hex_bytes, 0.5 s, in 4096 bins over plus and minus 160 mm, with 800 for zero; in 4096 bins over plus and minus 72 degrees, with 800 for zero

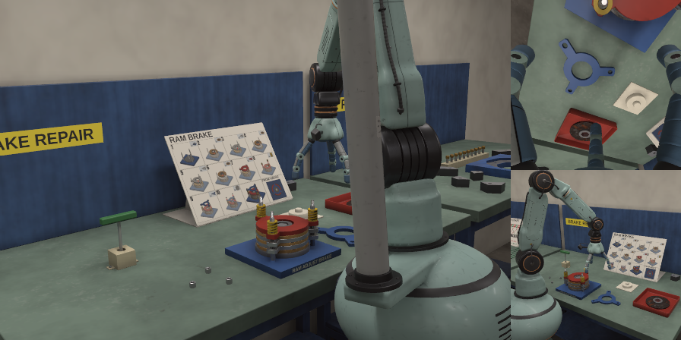R 177 300 1311, -1 100 -1, -60 1 80, 142, tips 0 -80 147, 69 40 147, -69 40 147. Base. Camera 491, -1 21 98, 100 3 0

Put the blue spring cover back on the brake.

4BE7F9CF77FA8027B2000800800800800800800800800800800800800
